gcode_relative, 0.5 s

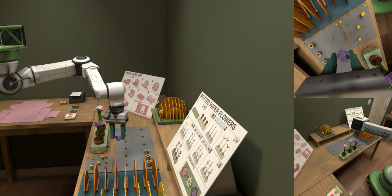R 453 -500 912, 0 -1 -100, -12 99 -1, 40. Base. Camera -579 -1016 1445, 90 32 -29, 33 -94 -1

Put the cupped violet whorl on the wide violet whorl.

G91 G1 X59.6 Y89.8 Z51.4 A0.0 B0.0 C0.0 S39.9
